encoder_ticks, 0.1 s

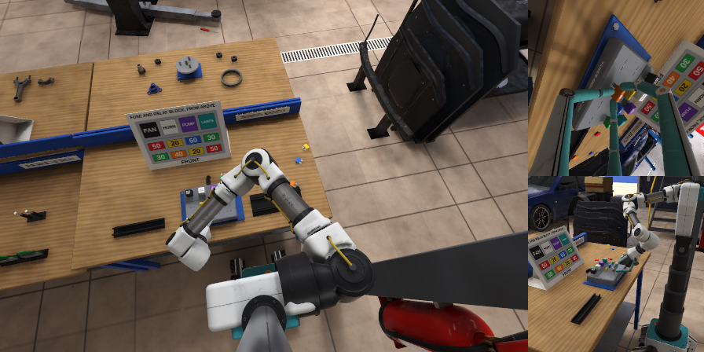R joints 79 -17 -113 104 -140 99 -54, 358 198 79, 67 2 -74, 74 2 67, 19, tips 0 -10 196, 19 4 198, -18 4 198. Torso joints 492. Base. Camera 35 -12 1134, 40 -7 -91, -18 -98 0
2944,1854,760,3229,453,3172,1438,19,0,-10,196,19,4,198,-18,4,198,492,0,0,2048

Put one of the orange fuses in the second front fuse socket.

2939,1854,751,3222,447,3165,1440,4,0,-10,195,4,2,194,-4,2,194,492,0,0,2048
